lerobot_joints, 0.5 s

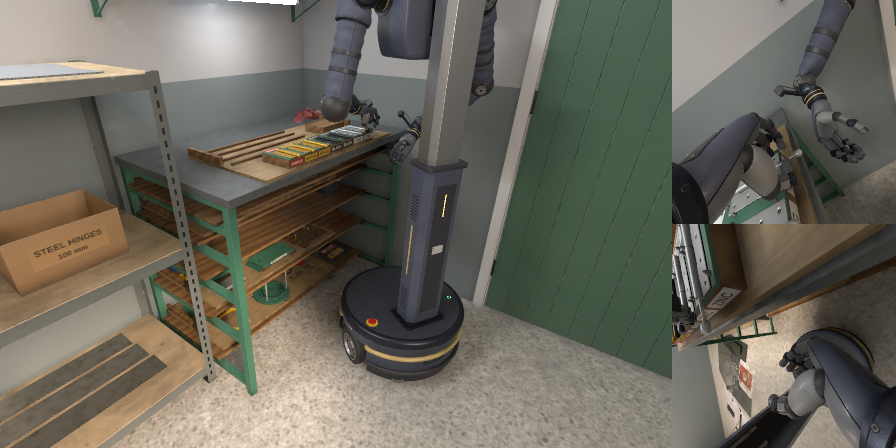R joints 9 29 -48 65 97 -67 15, 264 -88 828, -74 66 -11, 47 39 -79, 45, tips 15 17 124, 21 77 125, 4 77 125, -12 78 122, -27 80 109. L joints -7 16 -30 103 55 -48 -49, 355 -17 918, 6 -35 -93, -40 85 -34, 7, tips 18 -30 107, 19 -60 108, 7 -44 66, -10 -42 58, -22 -41 53. Torso joints 905. Base. Camera -1069 830 1314, 80 -38 -46, -42 -91 1
{"right_j1.pos": 9.5, "right_j2.pos": 29.1, "right_j3.pos": -47.5, "right_j4.pos": 65.4, "right_j5.pos": 96.8, "right_j6.pos": -66.7, "right_j7.pos": 15.4, "right_grip.pos": 47, "right_thumb_x.pos": 15.1, "right_thumb_y.pos": 16.6, "right_thumb_z.pos": 124.3, "right_index_x.pos": 21.0, "right_index_y.pos": 76.9, "right_index_z.pos": 125.5, "right_middle_x.pos": 4.0, "right_middle_y.pos": 76.7, "right_middle_z.pos": 125.2, "right_ring_x.pos": -12.4, "right_ring_y.pos": 77.6, "right_ring_z.pos": 121.7, "right_little_x.pos": -27.3, "right_little_y.pos": 79.8, "right_little_z.pos": 109.4, "left_j1.pos": -6.6, "left_j2.pos": 16.2, "left_j3.pos": -29.9, "left_j4.pos": 103.5, "left_j5.pos": 54.6, "left_j6.pos": -47.9, "left_j7.pos": -49.4, "left_grip.pos": 8, "left_thumb_x.pos": 18.4, "left_thumb_y.pos": -29.5, "left_thumb_z.pos": 107.1, "left_index_x.pos": 19.1, "left_index_y.pos": -59.6, "left_index_z.pos": 108.0, "left_middle_x.pos": 6.8, "left_middle_y.pos": -44.3, "left_middle_z.pos": 66.1, "left_ring_x.pos": -9.7, "left_ring_y.pos": -41.9, "left_ring_z.pos": 57.9, "left_little_x.pos": -21.6, "left_little_y.pos": -41.0, "left_little_z.pos": 52.8, "t1.pos": 905.3, "forward.pos": 0.0, "left.pos": 0.0, "turn_left.pos": 0.0}

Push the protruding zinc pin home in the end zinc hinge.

{"right_j1.pos": 9.6, "right_j2.pos": 29.0, "right_j3.pos": -47.6, "right_j4.pos": 65.4, "right_j5.pos": 96.7, "right_j6.pos": -66.7, "right_j7.pos": 15.6, "right_grip.pos": 47, "right_thumb_x.pos": 15.1, "right_thumb_y.pos": 15.8, "right_thumb_z.pos": 124.4, "right_index_x.pos": 21.0, "right_index_y.pos": 77.7, "right_index_z.pos": 125.6, "right_middle_x.pos": 4.1, "right_middle_y.pos": 76.4, "right_middle_z.pos": 125.2, "right_ring_x.pos": -12.5, "right_ring_y.pos": 77.4, "right_ring_z.pos": 121.7, "right_little_x.pos": -27.3, "right_little_y.pos": 79.6, "right_little_z.pos": 109.4, "left_j1.pos": -12.7, "left_j2.pos": 11.9, "left_j3.pos": -36.4, "left_j4.pos": 108.6, "left_j5.pos": 29.6, "left_j6.pos": -39.6, "left_j7.pos": -37.2, "left_grip.pos": 15, "left_thumb_x.pos": 17.3, "left_thumb_y.pos": -26.6, "left_thumb_z.pos": 106.8, "left_index_x.pos": 17.5, "left_index_y.pos": -67.4, "left_index_z.pos": 108.0, "left_middle_x.pos": 6.3, "left_middle_y.pos": -43.7, "left_middle_z.pos": 73.6, "left_ring_x.pos": -9.7, "left_ring_y.pos": -40.1, "left_ring_z.pos": 65.9, "left_little_x.pos": -20.7, "left_little_y.pos": -38.2, "left_little_z.pos": 56.9, "t1.pos": 905.1, "forward.pos": 0.0, "left.pos": 0.0, "turn_left.pos": 0.0}
